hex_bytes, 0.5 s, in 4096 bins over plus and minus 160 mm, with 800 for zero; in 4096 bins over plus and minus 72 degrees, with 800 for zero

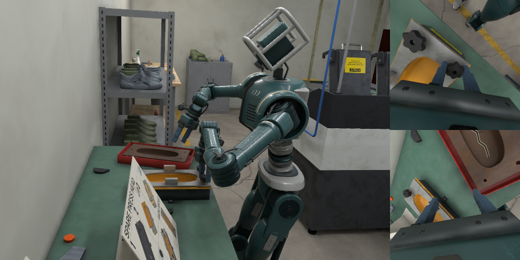R -42 532 1457, -41 90 -13, 44 32 84, 80. L 74 602 1225, -1 100 1, 56 1 -83, 36. Base. Camera 697, 2 31 95, 100 -6 0

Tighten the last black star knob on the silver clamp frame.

80080080080080080045C7FB8068048047F8E63FE8800800800
